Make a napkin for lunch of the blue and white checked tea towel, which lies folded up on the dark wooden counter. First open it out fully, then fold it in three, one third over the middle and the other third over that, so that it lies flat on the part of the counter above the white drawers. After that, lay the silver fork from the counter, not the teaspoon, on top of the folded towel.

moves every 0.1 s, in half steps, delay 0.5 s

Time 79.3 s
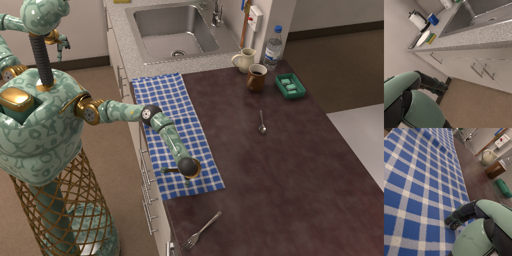C546 R515792468500600500531499595057t513505604i518574605m504575605e479738485 L376769609500600500485500401080t513510603i518411604m503411605e316724589

R494506465499504502500
R493506459499506502500m500496500
R493506464
R497506477497504501500
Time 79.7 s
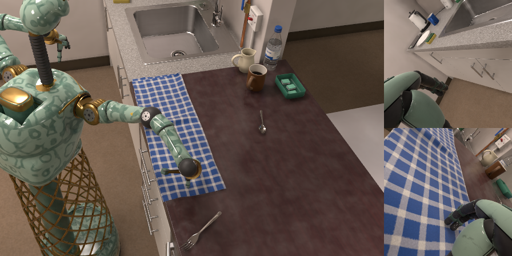C546 R515792468501600500532500595057t513505604i518574605m503575605e479738485 L376769610500600500486500401080t513510603i518411604m503411605e316724589

hold
hold
hold
R498476495499500502500t500501501m500496501
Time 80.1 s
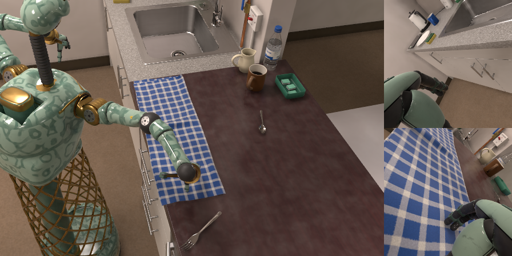C546 R514792462500600501534499594056t513505604i518573605m503575605e478743480 L377769609500600500485500401080t513510603i518411604m503411605e316724589

R497450501m500495501
R494444527497494501500t500501500m500499500
R487452559498488499500m500502499
R482468589500484500500
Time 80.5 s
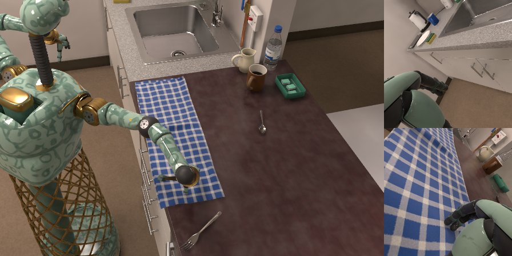C546 R514792461500600500535500594056t513505604i518573605m503574605e478743480 L376769610500600500486500401080t513510603i518411604m503411605e317724589

R481484604502480501500m500502500e501452588
R479490607502478501500e488452583
R480490606502478501500e481458579
R479490603502480501500e474460570
